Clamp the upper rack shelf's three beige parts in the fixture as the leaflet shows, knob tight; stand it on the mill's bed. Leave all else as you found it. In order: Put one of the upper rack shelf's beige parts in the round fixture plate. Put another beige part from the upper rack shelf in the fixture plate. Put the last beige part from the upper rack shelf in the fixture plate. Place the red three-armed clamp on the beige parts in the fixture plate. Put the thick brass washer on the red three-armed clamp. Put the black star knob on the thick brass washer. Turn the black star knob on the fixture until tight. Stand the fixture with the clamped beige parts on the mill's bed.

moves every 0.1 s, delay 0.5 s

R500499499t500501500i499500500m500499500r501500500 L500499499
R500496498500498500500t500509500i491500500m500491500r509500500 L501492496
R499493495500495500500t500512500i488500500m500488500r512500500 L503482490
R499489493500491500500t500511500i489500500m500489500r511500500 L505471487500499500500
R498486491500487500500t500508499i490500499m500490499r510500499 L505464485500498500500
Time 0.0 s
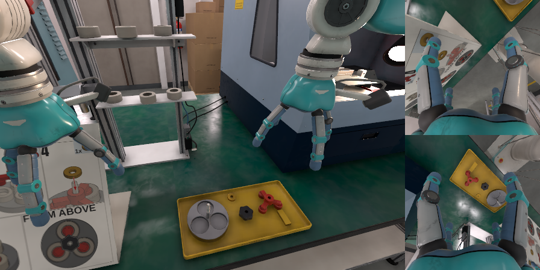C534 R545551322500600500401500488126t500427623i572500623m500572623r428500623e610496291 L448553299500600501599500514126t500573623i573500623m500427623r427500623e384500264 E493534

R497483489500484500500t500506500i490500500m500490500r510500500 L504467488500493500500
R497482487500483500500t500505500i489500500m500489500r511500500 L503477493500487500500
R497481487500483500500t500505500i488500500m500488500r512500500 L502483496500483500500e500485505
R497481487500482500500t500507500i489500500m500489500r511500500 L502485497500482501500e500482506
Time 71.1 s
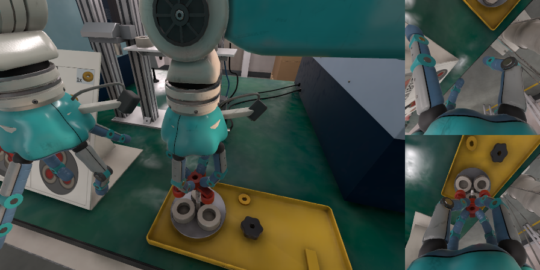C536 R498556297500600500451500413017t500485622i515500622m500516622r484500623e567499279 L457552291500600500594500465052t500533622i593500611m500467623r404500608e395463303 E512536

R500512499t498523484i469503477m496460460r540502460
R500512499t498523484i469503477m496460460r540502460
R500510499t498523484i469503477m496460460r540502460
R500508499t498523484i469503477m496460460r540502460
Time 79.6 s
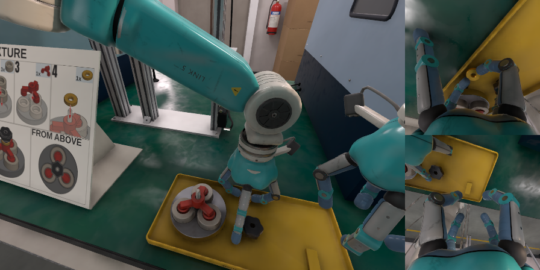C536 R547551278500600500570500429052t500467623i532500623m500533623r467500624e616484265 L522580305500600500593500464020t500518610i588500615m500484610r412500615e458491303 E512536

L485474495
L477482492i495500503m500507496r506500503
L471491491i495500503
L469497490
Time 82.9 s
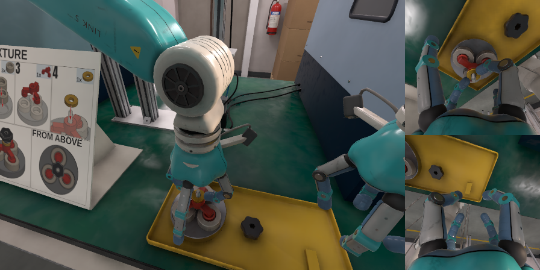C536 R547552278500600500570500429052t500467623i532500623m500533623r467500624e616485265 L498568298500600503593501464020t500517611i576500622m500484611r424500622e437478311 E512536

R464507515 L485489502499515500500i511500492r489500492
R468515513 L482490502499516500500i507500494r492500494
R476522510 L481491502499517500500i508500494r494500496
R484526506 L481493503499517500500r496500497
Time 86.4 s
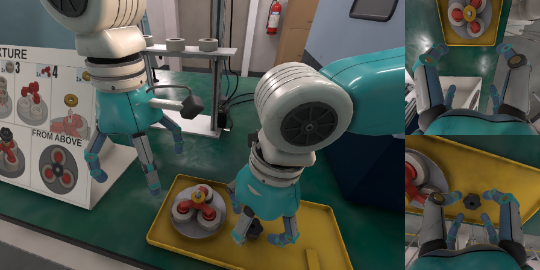C536 R522575288500600500569500428052t500467623i532500623m500533623r467500624e590502274 L476552301500600500551500414102t500558624i557500623m500443624r443500623e414461309 E512536

Lt500491500i488500500m500512500r512500500
Lt500491500i488500500m500513500r512500500
Lt500489500i488500500m500513500r513500500
Lt500488500i487500500m500513500r513500500
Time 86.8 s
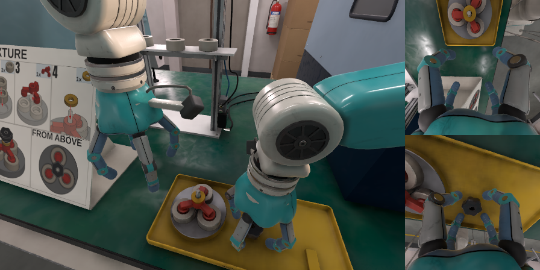C536 R522577288500600500569500428052t500467623i532500623m500533623r467500624e589502274 L476552301500600500551500414082t500551624i543500623m500456624r457500623e414461309 E512536

Lt500487500i487500500m500513500r513500500
Lt500487499i488500499m500513499r512500499
Lt500486499i494500499m500507499r507500499
Lt500487499i495500499m500506499r505500499
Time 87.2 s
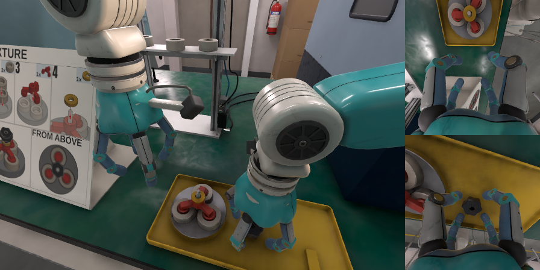C536 R522577288500600500569500428052t500467623i532500623m500533623r467500624e590502274 L476552301500600500551500414057t500540624i529500623m500470624r471500623e414461309 E512536

Lt500496500i497500499m500504499r503500499
Lt500492496i483500492m500517492r517500492
Lt500496500i499500500m500501500r501500500
Lt500490495i489500493m500512493r511500493
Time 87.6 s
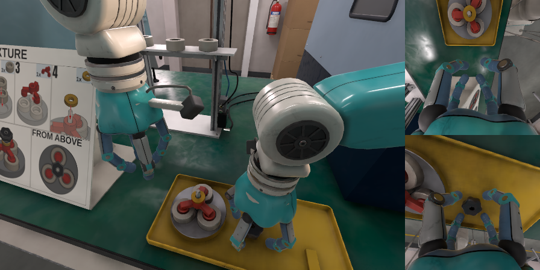C536 R522577288500600500569500428052t500467623i532500623m500533623r467500624e590502274 L476552301500600500551500414030t500526624i517500624m500483624r483500624e414461309 E512536

Rt500501500i499500500m500499500r502500500 Lt500503502i504500503m500497502r496500503
Rt500509500i491500500m500490500r510500500 L502501497502500500500t500499502i500500503m500501502r500500503
Rt500512500i488500500m500488500r513500500 L506504493506500499500t500500503m500501502r500500503
Rt500512500i488500500m500487500r513500500 L510509487510500498500t500497501i496500501m500504501r504500501
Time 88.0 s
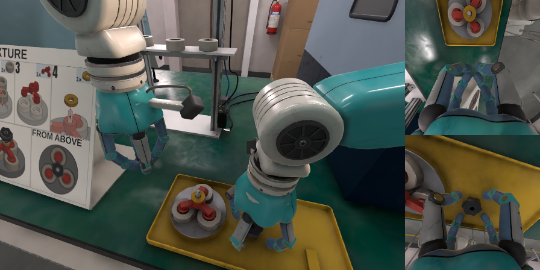C536 R522577288500600500569500428052t500467623i532500623m500533623r467500624e590502274 L476552301500600500551500414011t500515622i509500621m500491622r491500621e414461309 E512536

R500497499t500512500i488500500m500487500r514500500 L513512483514500497500t500495500i494500499m500506499r506500499
R500493499t500507496i489500495m500488494r512500494 L515514481516500496500t500494500m500506499
R500488500t500519489i472500483m500470482r529500482 L517516479517500495500t500494500i495500499r505500499
R499484500t500529479i459500467m500458465r541500465 L517516479517500495500t500494496i489500494m500511494r511500494
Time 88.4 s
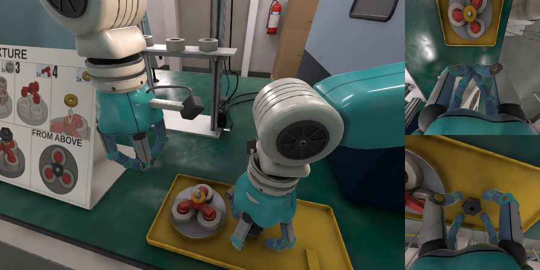C536 R522577288500600500569500428043t500472623i529500623m500528624r472500624e590502274 L476552301501600503551502414007t500511623i509500623m500491623r491500623e416462310 E512536

R499482499500499500500t500531479i458500466m500457465r542500465 L517516479517500495500t500483488i474500482m500527482r526500482
R500477499500496500500t500529479r540500466 L514514482517500495500t500473478i462500465m500538465r538500465
R500470499500493500500t500529480r540500467 L509510487518500495500t500469473i458500455m500543454r542500454
R494466502500490500500m500458466r540500468 L506507491518500495500i459500455m500542454
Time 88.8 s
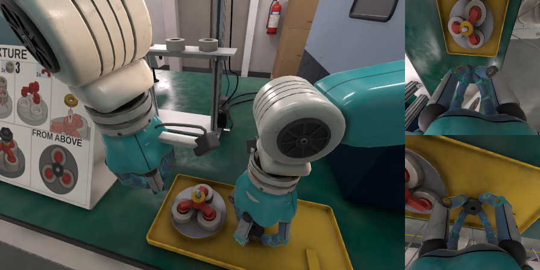C536 R522576288500600500569500428033t500477625i524500625m500524626r477500626e590502274 L482558295504598520551515415003t500508624i507500624m500492625r493500625e423468311 E512536

R487466505500487500500t500528481 L505507491517500496500e530524487
R477475507500487500500 L504507491517499496500e536519484
R470488510500488499500 L504507491517500496500e538516481
R466495512500489499500 L504507492516500496500e537515479
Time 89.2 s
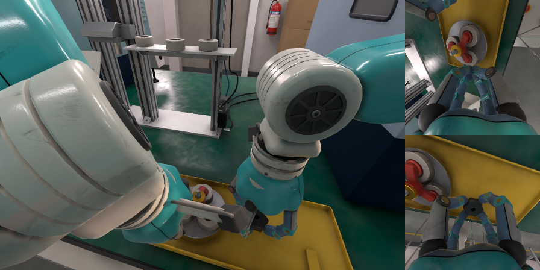C536 R522568288500600500571500430031t500479622i523500623m500523624r479500623e591497276 L489565287511589544553532421000t500506623i505500624m500494624r495500624e439484310 E512536

R465498513500490500500 L503506493515500496500e533513479
R470500511500491501500 L503504494512500497500e526510482
R478501507501493501500 L502502495507500498500e517506487
R487501504501496500500 L501501497504500499500e512502492
